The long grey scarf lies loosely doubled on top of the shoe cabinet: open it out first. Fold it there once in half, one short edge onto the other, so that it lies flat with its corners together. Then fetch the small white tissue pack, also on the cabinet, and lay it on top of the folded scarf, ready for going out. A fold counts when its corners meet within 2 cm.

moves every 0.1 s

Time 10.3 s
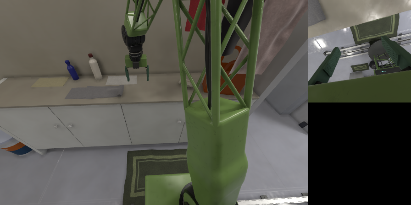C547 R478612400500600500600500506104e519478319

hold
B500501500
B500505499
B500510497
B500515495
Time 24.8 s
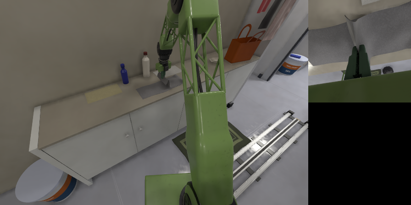C547 R521647456501600500585499552002e532508372

R525447512500501500500
R524446512
R525446512
R525446512
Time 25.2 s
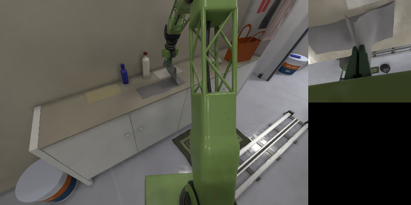C547 R531623461501600500586499552002e539500364

R525446512
R525446512
R525447512
R525447512
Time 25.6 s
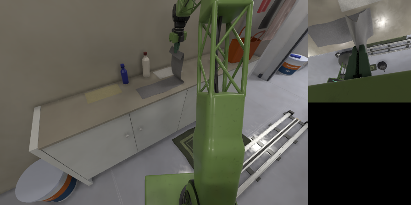C547 R542599466501600500586500552002e545496358

R526447513
R529452515500501500500
R537470520499501501500
R544492524499500502500
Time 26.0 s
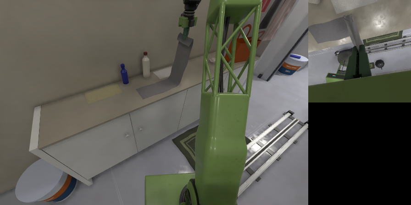C546 R557582474499600500586501551002e552496359

R542520525499500502500
R536538521499500502500
R533548520499500502500
R532550520499500502500
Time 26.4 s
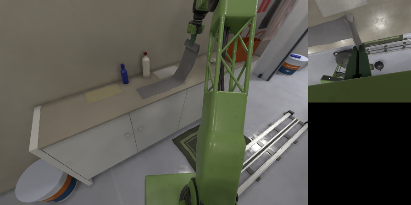C547 R573598483496600497586505551002e561507371

R531549518499500503500
R530550518499500502500
R531550518499500502500
R530549519499500502500
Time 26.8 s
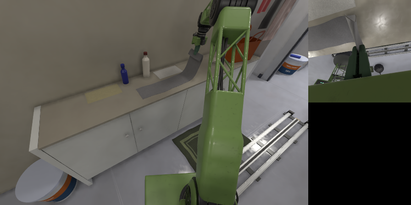C547 R586620491492600495585509551002e571520384

R531549518499500502500
R530549518499500502500
R530549518499500502500
R530549518499500502500
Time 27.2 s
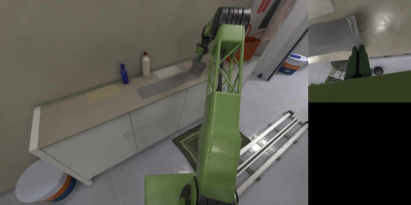C547 R599641499489599493585513551002e580537396

R529547517499501502500
R526542516500500502500
R522536513500500502500
R518529510
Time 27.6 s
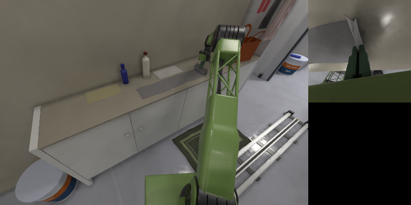C547 R610659505486599492585516550002e589555405

R513521508500500501500
R508514505
R505508502
R501504501
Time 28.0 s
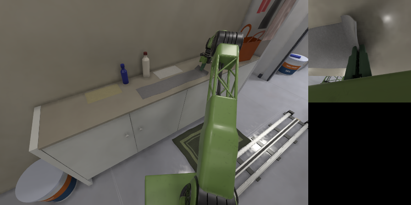C547 R613664507485599492585517551003e593563408

hold
hold
hold
R500501499500500500540
R500501499500500500540
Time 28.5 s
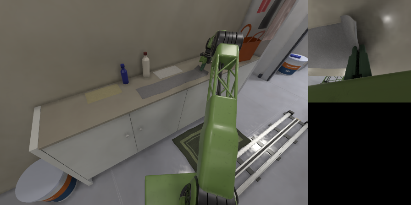C547 R613664507485599492585517551004e593563408

R499500500500500500540
R499499500500500500540
R500499500500500500540
R500500500500500500540
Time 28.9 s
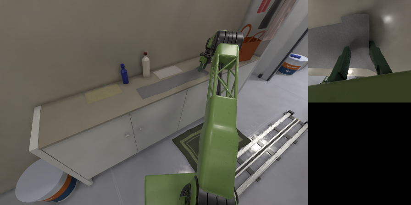C547 R613663507485599492585517551051e592562408

hold
hold
hold
hold
